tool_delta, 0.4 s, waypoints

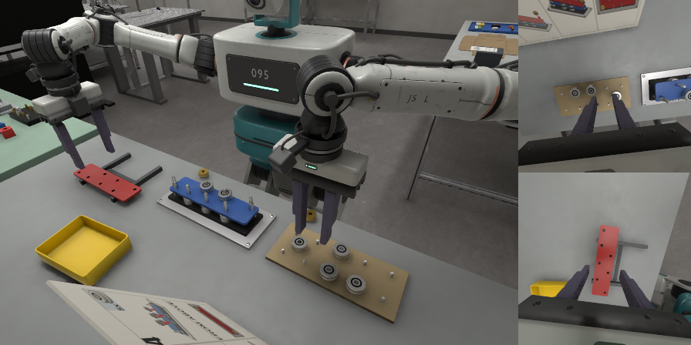R -429 392 626, 0 100 0, 55 0 83, 72. L 75 396 360, 1 100 1, -83 0 55, 36. Base. Camera 492, -3 60 80, 100 5 0

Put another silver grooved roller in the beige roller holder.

R500500500500500500500 L480663499499500500500 B500500500
